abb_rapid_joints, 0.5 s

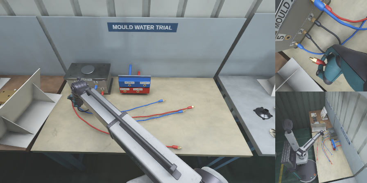R joints -46 86 210 13 -60 131, 575 630 111, 9 90 -43, 15 -44 -89, 0, tips 17 36 105, 19 61 103, 7 33 70, -8 28 65, -17 31 56. Torso joints 695. Base. Camera 32 175 822, 66 1 -75, 2 -100 0
MoveAbsJ [-46.3,85.7,210.2,13.1,-59.6,130.6], vmax, fine, tool0;
g_MoveTo 0.0;
Set_thumb [16.6,36.0,105.0];
Set_index [19.2,60.6,103.1];
Set_middle [6.9,32.7,69.9];
Set_ring [-8.1,28.5,64.5];
Set_little [-16.7,30.7,55.9];
Set_torso [694.8];
Set_base [0.0,0.0,0.0];

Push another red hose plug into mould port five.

MoveAbsJ [-43.9,84.4,231.5,18.4,-52.2,138.7], vmax, fine, tool0;
Set_thumb [21.5,60.1,81.0];
Set_index [23.1,40.3,89.8];
Set_middle [6.9,32.9,69.8];
Set_ring [-8.2,28.6,62.8];
Set_little [-16.2,30.7,56.7];
Set_base [-0.1,0.0,0.0];
